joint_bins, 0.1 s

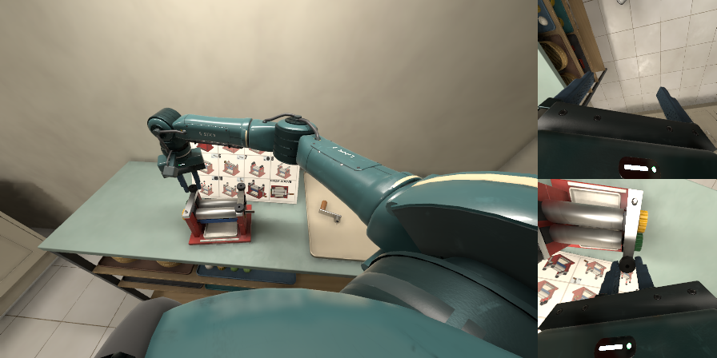R joints 81 9 -81 60 -101 92 -121, 562 -40 156, 0 1 -100, 15 99 0, 26. L joints 98 102 -84 129 -83 101 -123, 275 419 253, 0 0 -100, -50 87 0, 110. Torso joints 447. Base. Head -31 43. Camera 100 -43 560, 62 -38 -69, -52 -86 0

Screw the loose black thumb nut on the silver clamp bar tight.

127 128 130 128 126 129 170 1 128 128 128 128 128 128 128 255 128 128 128 128 128 128
